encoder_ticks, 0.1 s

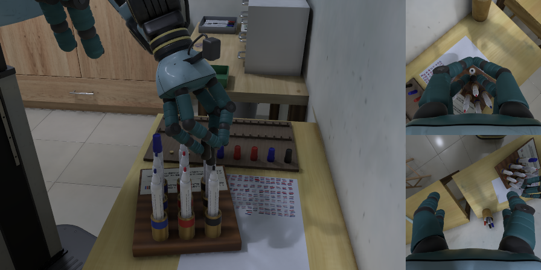R joints 92 37 -66 78 86 -115 -49, 536 -222 1137, 0 0 -100, 0 100 0, 112, tips 19 -66 131, 19 66 131, -19 66 131, -19 -66 131. L joints 42 9 -45 95 18 -86 122, 580 11 956, 56 -16 -81, -28 -96 0, 0, tips 19 5 130, 19 -6 130, -19 -13 130, -19 13 130. Torso joints 723. Base. Camera 822 -383 1241, -47 72 -51, 84 55 0
3097,2465,1299,2935,3027,737,1487,112,19,-66,131,19,66,131,-19,66,131,-19,-66,131,2521,2155,1536,3129,2253,1066,3433,0,19,5,130,19,-6,130,-19,-13,130,-19,13,130,723,0,0,2048

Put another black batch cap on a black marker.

3096,2465,1299,2934,3027,737,1487,112,19,-66,131,19,66,131,-19,66,131,-19,-66,131,2517,2156,1536,3129,2252,1069,3436,0,19,0,128,19,2,126,-19,-4,127,-19,4,127,723,0,0,2048
